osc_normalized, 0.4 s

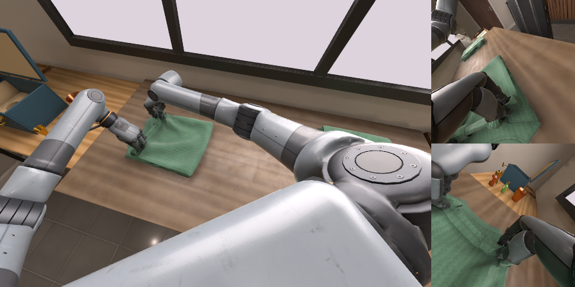R 694 37 44, 0 0 -100, 60 80 0, 2, tips 17 36 124, 24 54 125, 6 55 125, -13 49 122. L 553 152 46, 0 0 -100, 60 80 0, 2, tips 16 -34 125, 24 -52 125, 6 -52 126, -13 -49 122. Base. Head -22 58. Camera 114 -26 613, 49 -20 -85, -38 -93 0

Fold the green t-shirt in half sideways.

[0.030, 0.042, 0.003, 0.000, 0.000, 0.000, 0.73, -0.020, -0.250, 0.073, 0.012, 0.195, 0.035, 0.000, 0.163, 0.025, -0.013, 0.138, 0.004, 0.029, 0.038, 0.005, 0.000, 0.000, 0.000, 0.78, -0.019, 0.249, 0.075, 0.019, -0.216, 0.049, 0.000, -0.159, 0.028, -0.010, -0.134, 0.003, 0.000, 0.000, 0.000, 0.000, 0.000]
